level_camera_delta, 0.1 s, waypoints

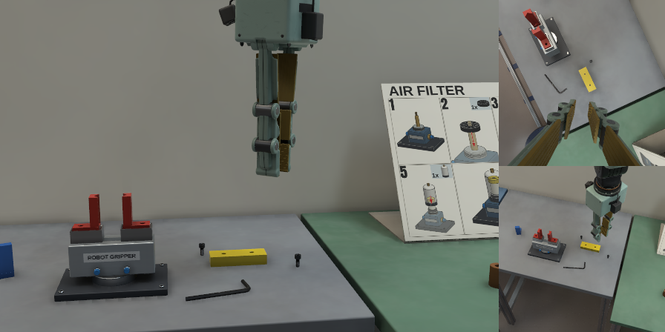R 36 160 865, -3 100 0, 43 1 90, 30. Camera 336, 0 20 98, 100 0 0

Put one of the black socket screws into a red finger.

R544574511500513497500
